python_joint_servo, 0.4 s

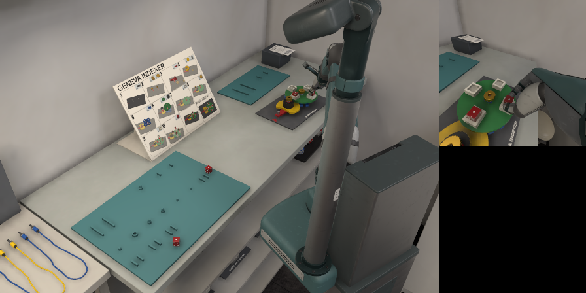R joints 41 42 86 7 43, 623 -441 84, 46 14 -88, 28 -96 -1, 6, tips 15 33 124, 16 62 125, 7 45 63. Torso joints 592. Base. Camera -501 712 960, 68 -42 -60, -52 -85 -1
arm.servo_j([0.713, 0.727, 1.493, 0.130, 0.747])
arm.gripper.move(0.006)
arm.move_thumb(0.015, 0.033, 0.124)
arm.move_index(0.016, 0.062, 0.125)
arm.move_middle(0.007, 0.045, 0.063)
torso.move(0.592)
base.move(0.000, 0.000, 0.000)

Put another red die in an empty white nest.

arm.servo_j([0.714, 0.738, 1.491, 0.122, 0.756])
arm.gripper.move(0.000)
arm.move_thumb(0.015, 0.042, 0.121)
arm.move_index(0.017, 0.054, 0.123)
